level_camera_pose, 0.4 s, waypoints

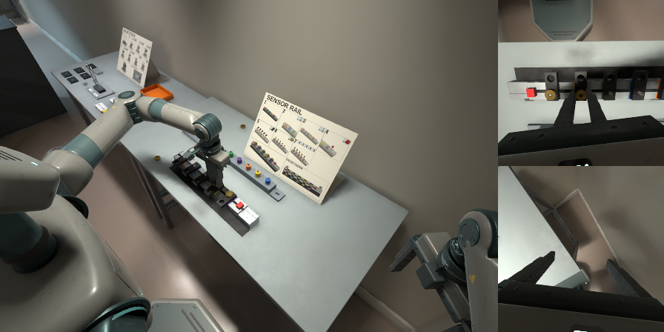R 328 569 166, 0 100 0, 7 0 -100, 128. L -135 736 637, 0 100 -1, -79 1 61, 26. Base. Camera 814, -1 71 70, 100 1 0
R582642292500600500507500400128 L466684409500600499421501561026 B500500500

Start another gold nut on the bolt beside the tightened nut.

R582643292500600500507500400128 L466684410500600500512500599016
